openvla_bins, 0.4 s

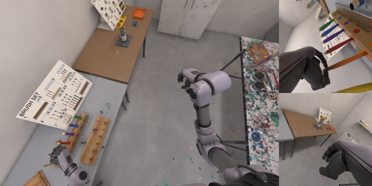R 237 -52 632, -1 38 92, -24 -90 37, 24, tips 15 27 124, 22 66 125, 5 66 125, -11 40 66, -27 38 60. L -504 347 647, -100 -8 4, -8 98 -18, 1, tips 15 -34 109, 22 -55 110, 5 -45 63, -12 -43 56, -28 -40 51. Base. Head -14 68. Camera 1685, 0 -38 -93

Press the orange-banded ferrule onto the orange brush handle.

128 128 128 128 128 128 64 128 128 128 128 128 128 128 128 128 128 128 128 128 128 128 128 130 133 128 128 128 1 128 128 128 128 128 128 128 128 128 128 128 128 128 128 128 128 128 128 128 128
